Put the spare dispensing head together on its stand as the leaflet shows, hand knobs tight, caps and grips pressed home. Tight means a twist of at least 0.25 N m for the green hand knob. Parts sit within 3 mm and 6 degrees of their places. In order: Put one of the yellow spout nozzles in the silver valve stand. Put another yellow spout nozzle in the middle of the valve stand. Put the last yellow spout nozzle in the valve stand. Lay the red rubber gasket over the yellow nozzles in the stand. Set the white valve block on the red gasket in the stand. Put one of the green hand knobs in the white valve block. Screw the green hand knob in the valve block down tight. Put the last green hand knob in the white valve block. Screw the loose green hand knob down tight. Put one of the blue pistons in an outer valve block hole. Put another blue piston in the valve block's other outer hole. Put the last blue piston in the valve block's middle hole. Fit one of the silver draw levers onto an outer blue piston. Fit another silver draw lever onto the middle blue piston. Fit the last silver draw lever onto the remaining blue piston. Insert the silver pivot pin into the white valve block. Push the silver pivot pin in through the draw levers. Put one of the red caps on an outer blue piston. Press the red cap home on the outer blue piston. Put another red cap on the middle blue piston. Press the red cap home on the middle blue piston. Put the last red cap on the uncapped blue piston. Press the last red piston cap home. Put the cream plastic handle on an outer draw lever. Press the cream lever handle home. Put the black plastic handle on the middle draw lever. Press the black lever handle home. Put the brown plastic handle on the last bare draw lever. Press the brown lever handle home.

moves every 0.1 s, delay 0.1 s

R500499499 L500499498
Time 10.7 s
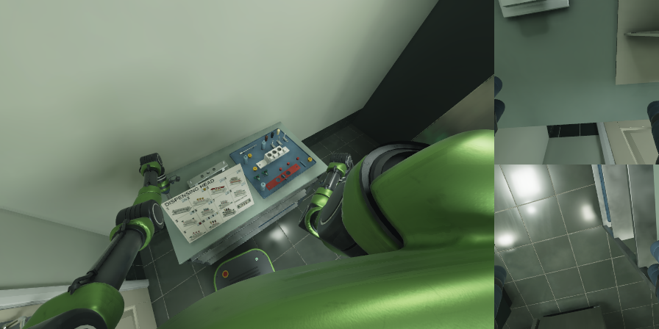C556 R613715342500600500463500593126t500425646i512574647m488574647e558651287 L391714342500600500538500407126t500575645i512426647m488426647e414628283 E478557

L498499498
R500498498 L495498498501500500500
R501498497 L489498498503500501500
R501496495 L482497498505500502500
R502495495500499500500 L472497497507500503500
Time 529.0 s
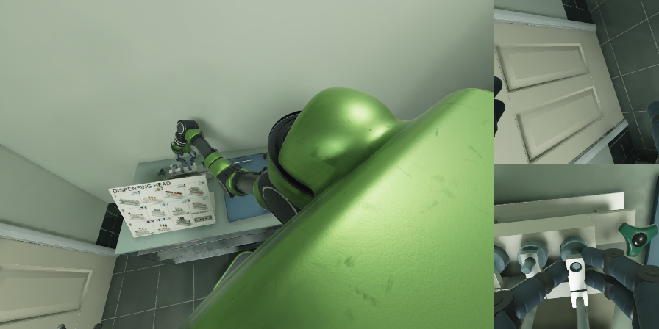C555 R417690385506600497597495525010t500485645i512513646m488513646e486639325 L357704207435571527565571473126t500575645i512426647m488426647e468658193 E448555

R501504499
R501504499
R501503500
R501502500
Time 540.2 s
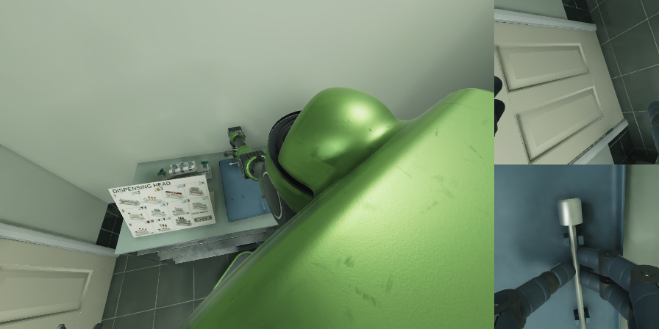C555 R484724411496599515479484596001t500491644i512509645m488509645e506634343 L356703209435571527565571472126t500575645i512426647m488426647e467657195 E448555

R499494498502500500500
R500492498503500501500
R501491498
R501492499502500501500
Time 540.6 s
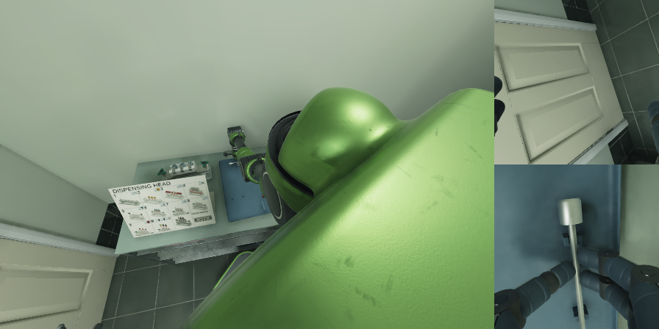C555 R484722411496598518479482596001t500491644i512509646m488509645e506637339 L356703209435571527565571472126t500575645i512426647m488426647e467657195 E448555

R501494499
hold
hold
hold
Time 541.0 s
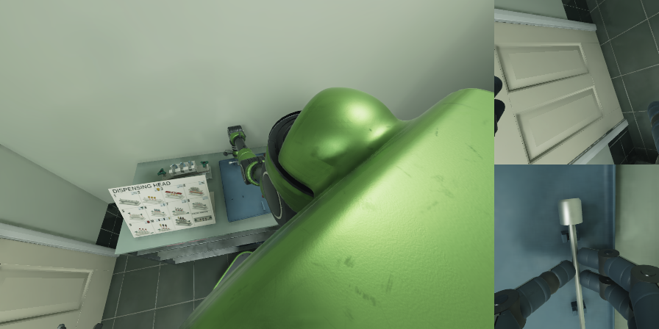C555 R484721411495598519479481596001t500491644i512509646m488509645e507637339 L356703209435571527565571472126t500575645i512426647m488426647e467657195 E448555

R500498498502499500500
R500498498504499501500
R500496497506497501500
R501494496509495502500
R501490495512490502500
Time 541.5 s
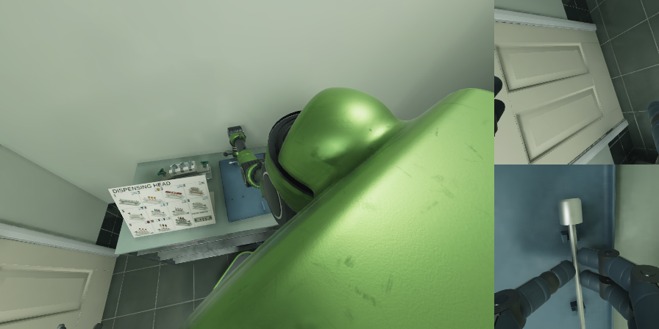C555 R484721411494597523477477595001t500491644i512509646m488509645e508641334 L356703209435571527565571472126t500575645i512426647m488426647e467657195 E448555

R501488494513487501500
R502485493513483500500
R502483493512481499500
R503483493510480498500
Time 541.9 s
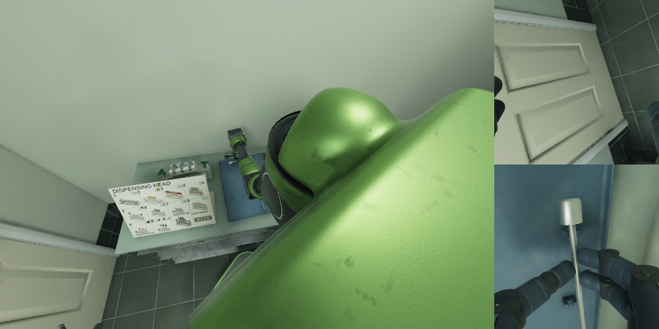C555 R484717410489593535464464586001t500491644i512509646m488509645e511648323 L356703209435571527565571472126t500575645i512426647m488426647e467657195 E448555

R502483494509479496500
R502485494508479495500
R501485494507479495500
R500487494506479494500
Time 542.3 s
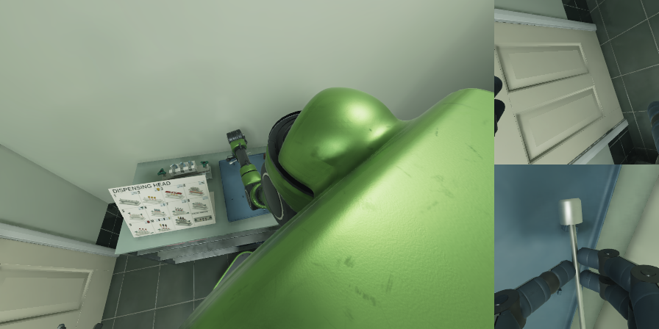C555 R485712408483590541444458571001t500491644i512509645m488509645e512651316 L356703209435571527565571472126t500575645i512426647m488426647e467657195 E448555

R499488494505479494500
R499489494504478493500
R498489494503478493500
R498490494502478493500
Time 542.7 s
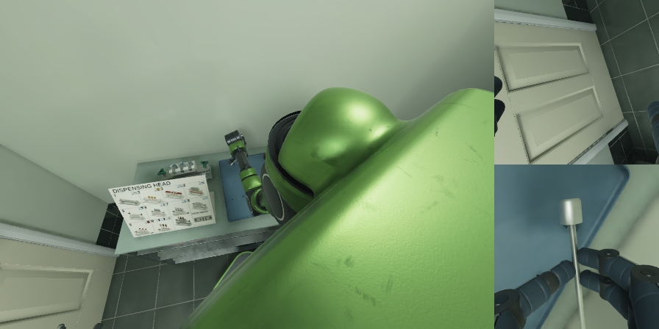C555 R484708407480589541425459552001t500491644i512509645m488509645e513653312 L356703209435571527565571472126t500575645i512426647m488426647e467657195 E448555

R497490494502479493500
R496489494501479493500
R496489494501479493500
R495488494500478493500
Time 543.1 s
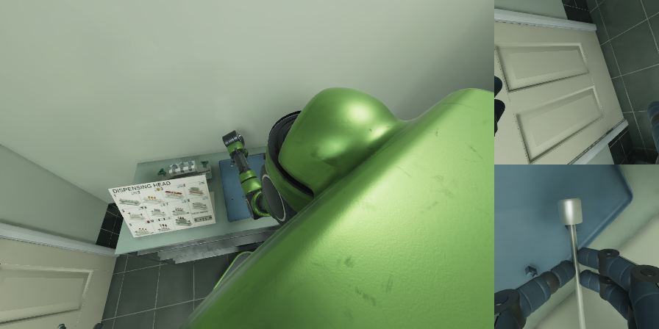C555 R483705405477590537412465532001t500491644i512509645m488509645e512653310 L356703209435571527565571472126t500575645i512426647m488426647e467657195 E448555

R496488494500478493500
R495488494500478493500
R495489494500478493500
R495490495499478493500
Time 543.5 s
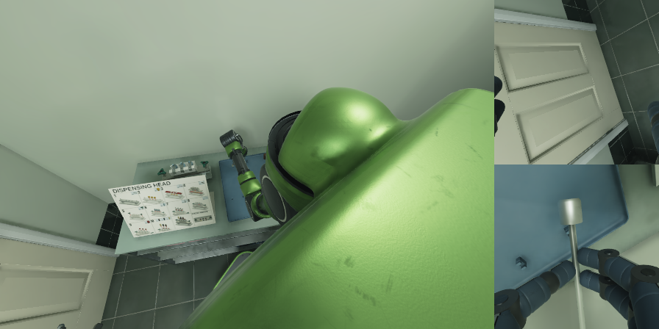C555 R481701403476592531404472509001t500491644i512509645m488509645e512654308 L356703209435571527565571472126t500575645i512426647m488426647e467657195 E448555

R496490495499478493500
R496490495499479493500
R495489494499478494500
R495489494498478494500
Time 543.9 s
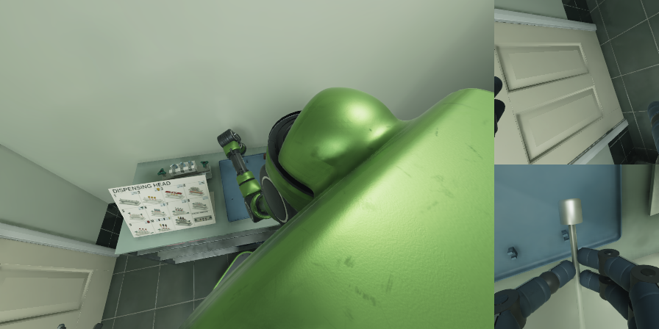C555 R480698402476594524403480485001t500491644i512509646m488509645e512654308 L356703210435571527565571472126t500575645i512426647m488426647e467657195 E448555

R495490494498478494500
R495490495498478494500
R494491495498478494500
R494492495498478495500t500509496i500490496m500490496
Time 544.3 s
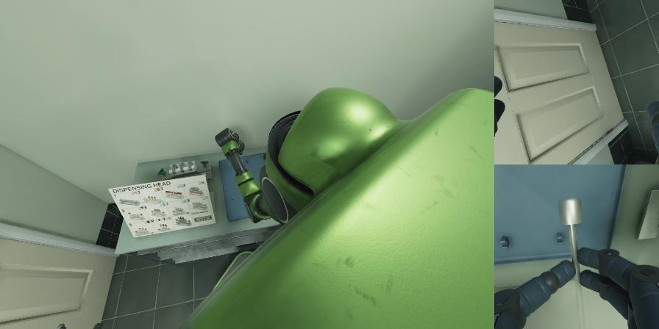C555 R478695400478596516409486462001t500491644i512509646m488509645e511654308 L356703209435571527565571472126t500575645i512426647m488426647e467657195 E448555

R494494495498478495500
R493494495498478495500
R493495494498478495500
R492495494498478495500
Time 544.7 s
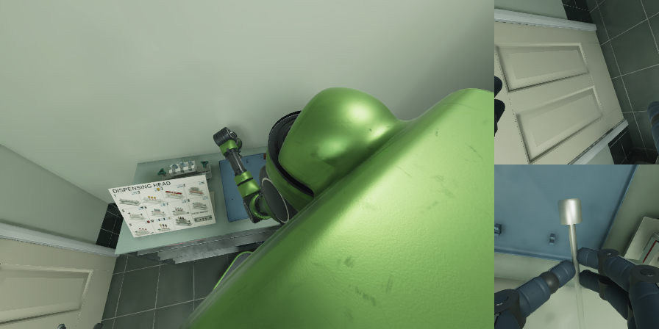C555 R476694398481598508420489440001t500490644i512508646m488508645e511654308 L356703209435571527565571472126t500575645i512426647m488426647e467657195 E448555

R493495494498478495500
R492496494498478496500
R492496494498478496500
R491497494499477496500
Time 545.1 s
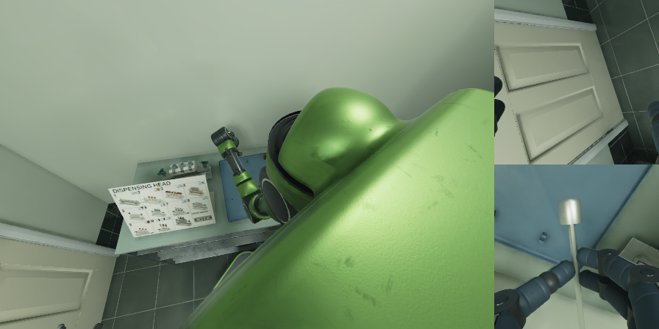C555 R473692396485599501437492423001t500490644i512508646m488508645e510654307 L356703209435571527565571472126t500575645i512426647m488426647e467657195 E448555

R490497494499477496500
R489498494500477496500
R489499494500478496500
R488500494500478496500
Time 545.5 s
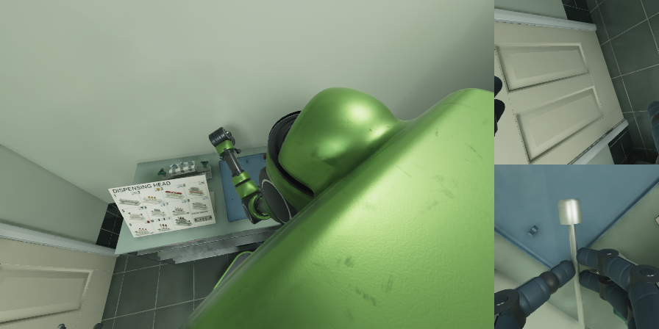C555 R470692395490599497459493409001t500490644i512508646m488508645e510654307 L356703209435571527565571472126t500575645i512426647m488426647e467657195 E448555

R488500493500478497500
R488500493500477497500
R488500493501477497500
R487501492501477497500
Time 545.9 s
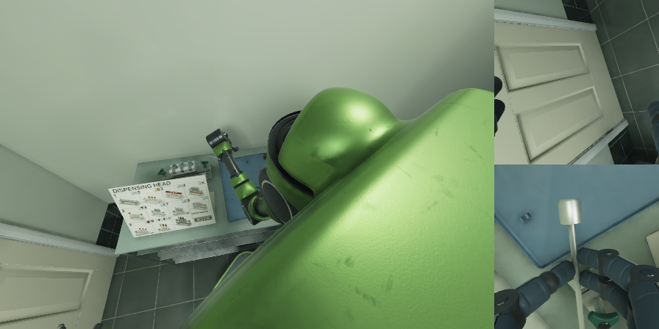C555 R465694391496600495484494402001t500490644i512508646m488508645e509655305 L357704207435571527565571473126t500575645i512426647m488426647e468659193 E448555

R486501492502478497500
R485501492502478497500
R483501493502478497500
R479502493501482497500
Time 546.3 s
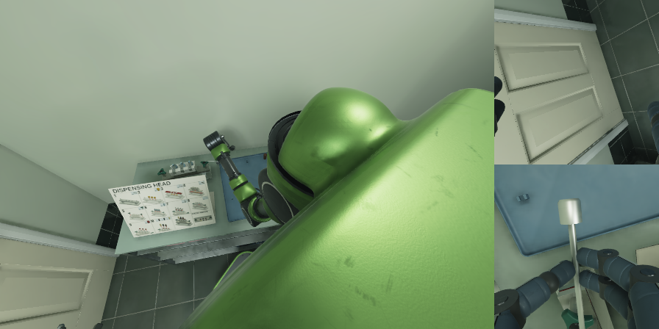C555 R461693391501600496508496400001t500490644i512508646m488508645e509654304 L356703209435571527565571472126t500575645i512426647m488426647e467657195 E448555

R476504492500486498500
R478504493499492499500
R483503494498495499500
hold
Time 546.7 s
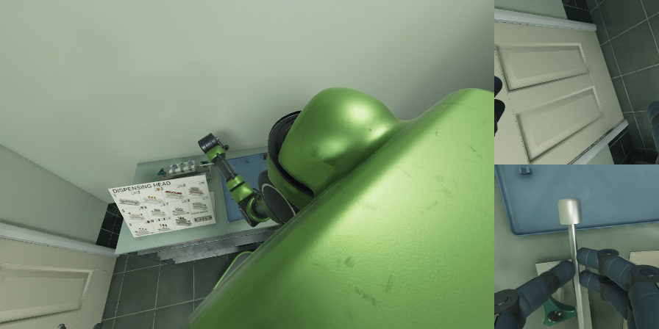C555 R454694388504600497523496403001t500490644i512508646m488508645e506654305 L356703210435571527565571472126t500575645i512426647m488426647e467657195 E448555

hold
hold
hold
hold
hold
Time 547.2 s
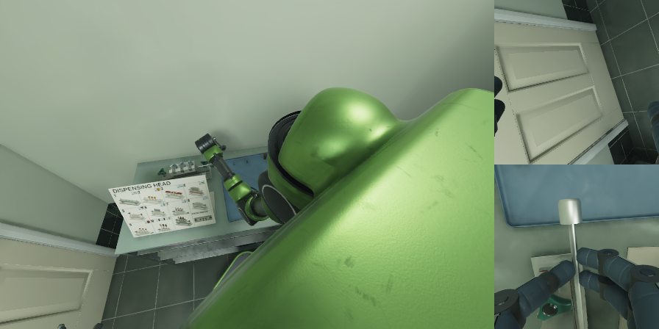C555 R452696386504600496525495403001t500490644i512508646m488508645e506655304 L357704207435571527565571473126t500575645i512426647m488426647e468659193 E448555

hold
R501499500
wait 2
R500499500
R499499499
R497499499501499499500
R496498498
R495498498501499498500
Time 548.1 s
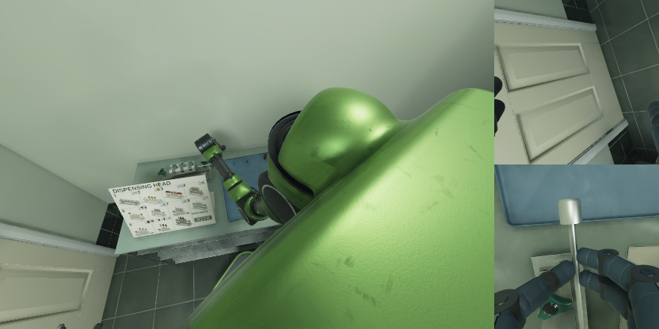C555 R451696386505600496526495404001t500490644i512508646m488508645e505654305 L357704207435571527565571473126t500575645i512426647m488426647e468659193 E448555

R495498498
R496498499
R497498500
hold
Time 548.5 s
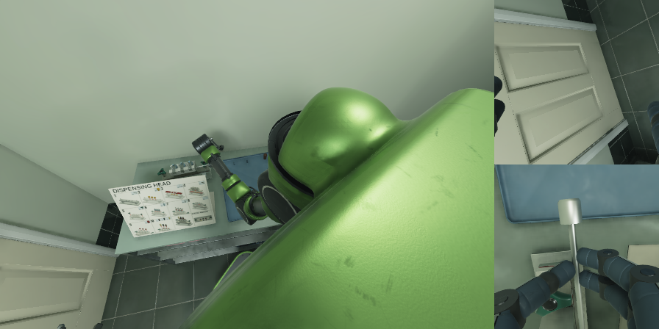C555 R449695386507600496526495404001t500490644i512508646m488508645e504654305 L357704207435571527565571473126t500575645i512426647m488426647e468659193 E448555

R500498500500499500500
hold
R501499499
hold
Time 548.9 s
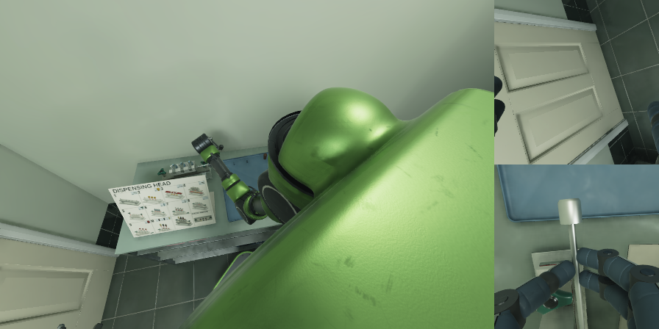C555 R449695386507600496527495404001t500490644i512508646m488508645e504654305 L357704207435571527565571473126t500575645i512426647m488426647e468659193 E448555

hold
R500499498
R499499498
R497498498
R496498498
R495498498
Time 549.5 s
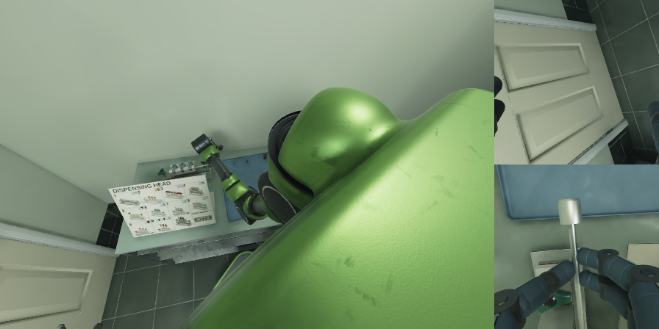C555 R448695386507600496527495404001t500490644i512508646m488508645e504654305 L357704207435571527565571473126t500575645i512426647m488426647e468659193 E448555

R494499498
R494499498t500508497i500490495
R494500498t500507497i500495498
Rt500496504i500503503m500503503
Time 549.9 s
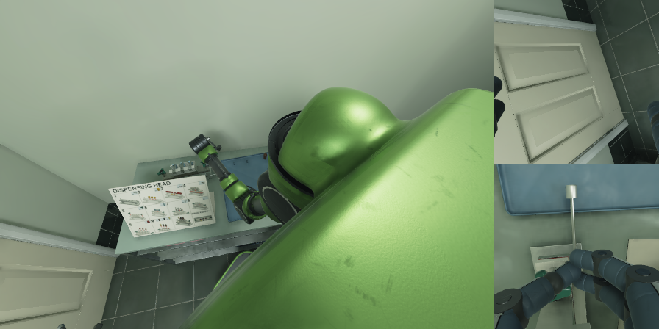C555 R446695385507600497527495404000t500495642i512503643m488503643e503653306 L357704207435571527565571473126t500575645i512426647m488426647e468659193 E448555

R498500498t500498503i500502503m500501503
Rt500499503i500500502
Rt500499500i500500501m500501500
R501499499t500507497i500495498m500495498
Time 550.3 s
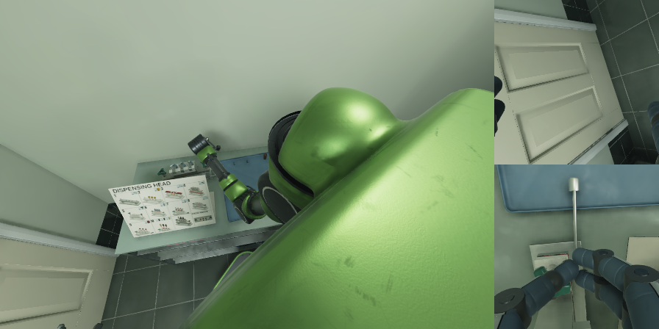C555 R445695385507600497527495404000t500493645i512505646m488505646e503653306 L357704207435571527565571473126t500575645i512426647m488426647e468659193 E448555

Rt500512494i500490496m500490496
Rt500514493i500489494m500489495
Rt500512494i500490495
hold
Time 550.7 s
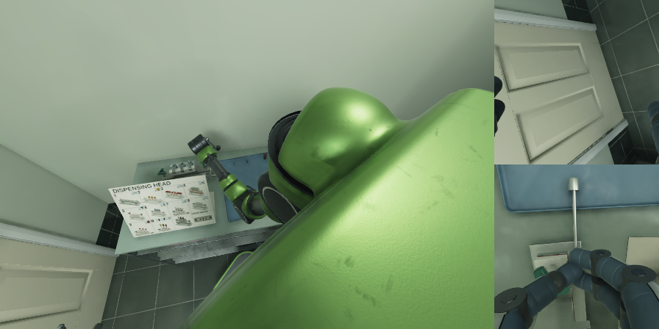C555 R445695385507600496527495404000t500497643i512502645m488502645e503653306 L357704207435571527565571473126t500575645i512426647m488426647e468659193 E448555

hold
hold
R502501500500501500500t500510495i500492496
R505503500500502500500t500504497i500497498m500497498
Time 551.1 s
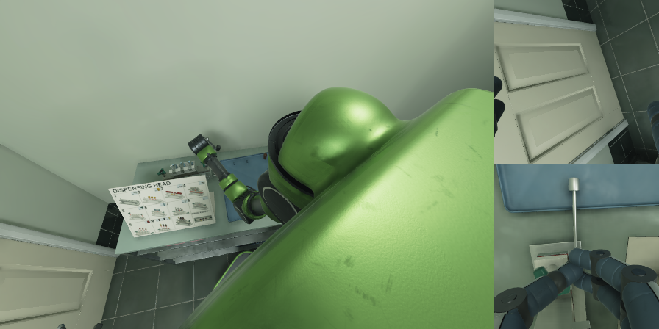C555 R446695385507600496527495404000t500497643i512502645m488502645e503653306 L357704207435571527565571473126t500575645i512426647m488426647e468659193 E448555

R509508502499503501500t500494500i500507500m500507500
R513513503498505502500t500487502i500513501m500513501
R514520503498505503500t500487502i500513501m500513501
R514527502498505503500
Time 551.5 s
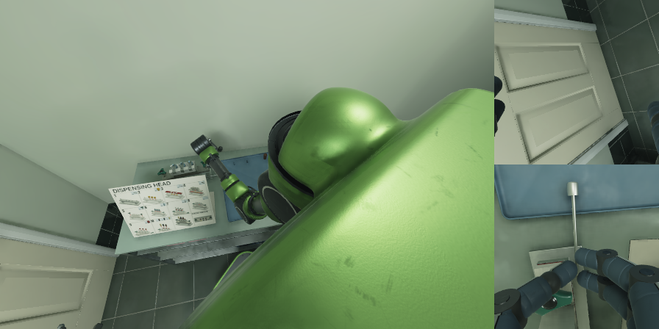C555 R449699386505600494522494403008t500487645i512512646m488512646e504654306 L357704207435571527565571473126t500575645i512426647m488426647e468659193 E448555

R510532500
R506535499
R502537498
R499537497
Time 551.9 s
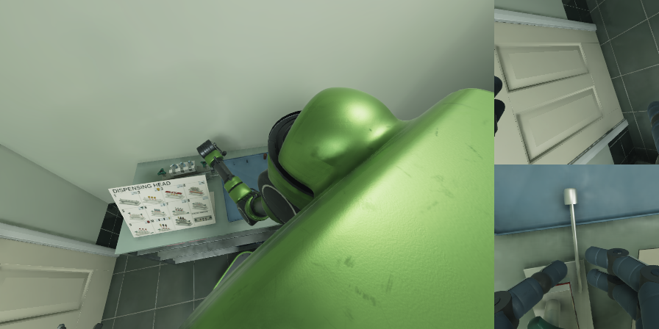C555 R451709388503600493519493402016t500483645i512516646m488516646e506653306 L356703209435571527565571472126t500575645i512426647m488426647e467657195 E448555

R499533497
R501527498
R502519499
R502512499
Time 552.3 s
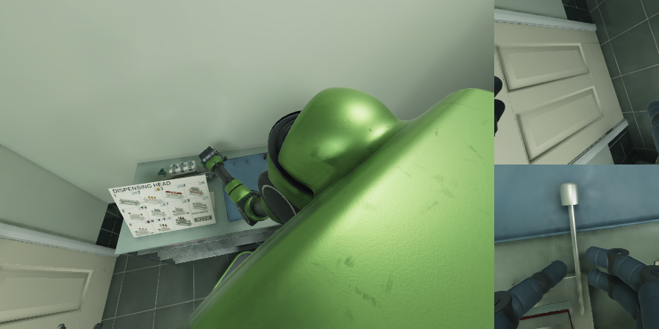C555 R451720386503600493520493402017t500483645i512516646m488516646e506655304 L357704207435571527565571473126t500575645i512426647m488426647e468659193 E448555

hold
R501502499
hold
hold
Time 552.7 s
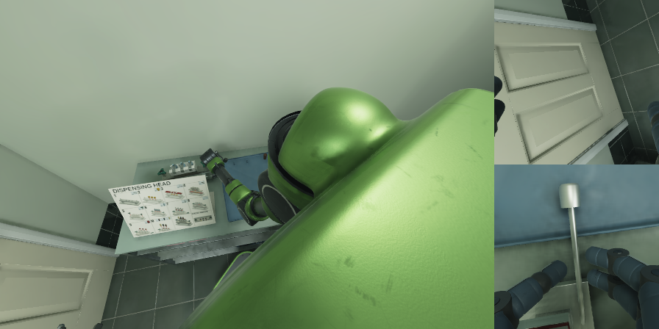C555 R451722386503600493520493402017t500483645i512516646m488516646e506655304 L357704207435571527565571473126t500575645i512426647m488426647e468659193 E448555

hold
R501500500
R501501500
R502502500
R502503499t500502500i500498500m500498500
R503505499500500501500t500503499
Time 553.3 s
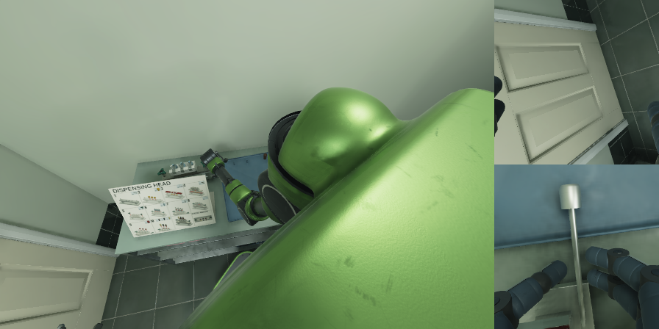C555 R451722386503600493520493402016t500483645i512516646m488516646e506655304 L357704207435571527565571473126t500575645i512426647m488426647e468659193 E448555

R503507498t500502500
R503507498t500504499i500497499m500497499
R502505498500500501500t500500501i500500501m500500501
R502503499t500503499i500497499m500497499
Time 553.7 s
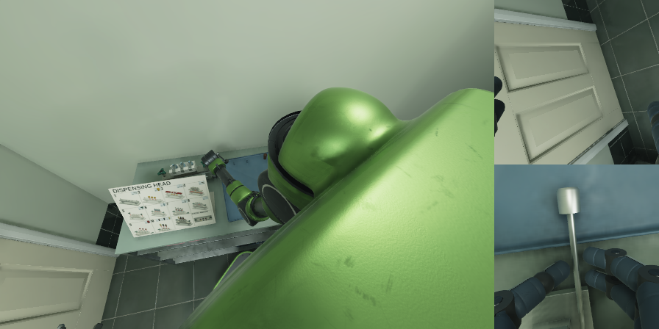C555 R452725385502600493520493402010t500486645i512514646m488514646e506655304 L357704207435571527565571473126t500575645i512426647m488426647e468659193 E448555

R501501500t500498501i500501501m500501501
hold
hold
hold
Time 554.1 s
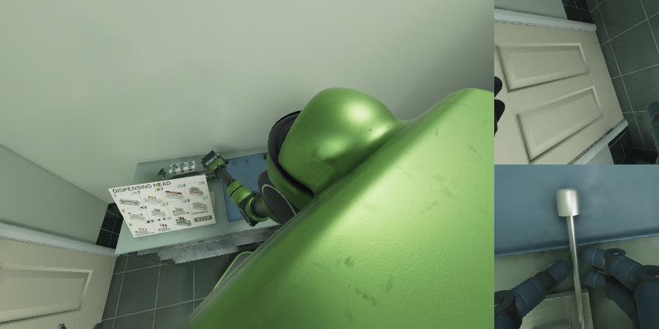C555 R452725385502600493520493402013t500485645i512514647m488514647e507655304 L357704207435571527565571473126t500575645i512426647m488426647e468659193 E448555

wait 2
Rt500502499i500498499m500498499
Rt500505498i500495498m500495498
Rt500502499i500498499m500498499
Rt500503499i500497499m500497499
Rt500502501i500498501m500498501
hold
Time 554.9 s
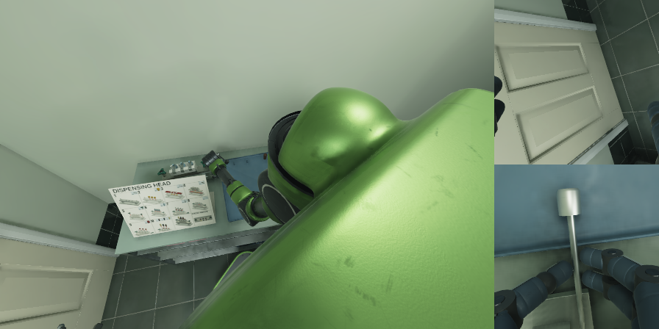C555 R452725385502600493520493402006t500488644i512511645m488511645e507655304 L357704207435571527565571473126t500575645i512426647m488426647e468659193 E448555

Rt500502501i500497501m500497501
Rt500498500i500496500m500496500
Rt500498500i500499500m500495500
Rt500501500i500499500m500499500
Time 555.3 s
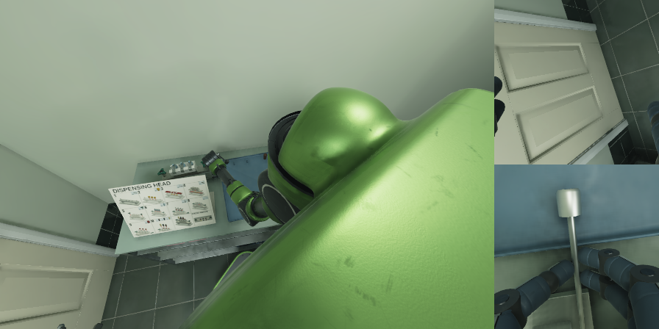C555 R452725385502600493520493402003t500488645i512508647m488508647e507655304 L357704207435571527565571473126t500575645i512426647m488426647e468659193 E448555

Rt500505499i500498499m500498499
Rt500508498i500495498m500497498
hold
Ri500495498m500495498
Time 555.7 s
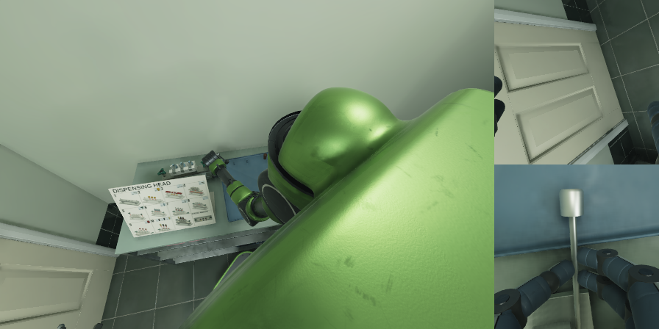C555 R452725385502600493520493402000t500491645i512508646m488507646e507655304 L357704207435571527565571473126t500575645i512426647m488426647e468659193 E448555

Rt500502499i500498499m500498499
Rt500499500i500501500m500499500
Rt500498500i500502500m500502500
Rt500497500i500503500m500503500
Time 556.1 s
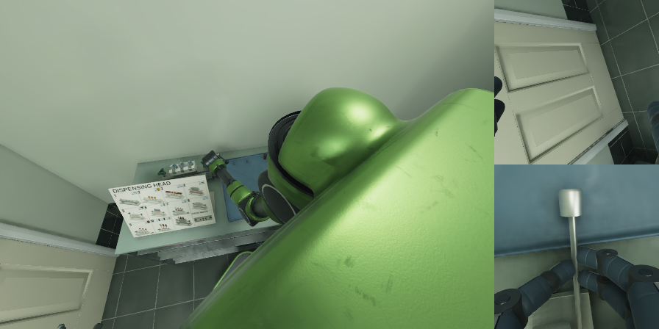C555 R452725385502600493520493402001t500490645i512509646m488507646e507655304 L357704207435571527565571473126t500575645i512426647m488426647e468659193 E448555

Rt500497500i500504500m500504500
Rt500497500i500503500
Rt500499500i500503500m500504500
Rt500499500
